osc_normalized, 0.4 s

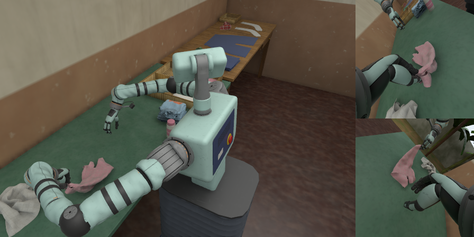R 543 -32 145, -1 -1 -100, 10 100 -1, 34, tips 12 16 105, 17 63 106, 3 63 106. L 489 337 125, 0 0 -100, -36 93 0, 0, tips 12 -34 105, 18 -43 106, 4 -39 105. Base. Camera -249 737 1016, 37 -71 -60, -88 -48 2

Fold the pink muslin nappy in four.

[-0.041, 0.143, -0.062, 0.007, -0.002, 0.076, 0.15, 0.000, 0.000, 0.000, 0.000, 0.000, 0.000, 0.000, 0.000, 0.000, -0.061, 0.223, -0.256, 0.005, -0.005, -0.014, 1.00, 0.000, 0.000, 0.000, 0.000, 0.000, 0.000, 0.000, 0.000, 0.000, 0.000, 0.000, 0.000]
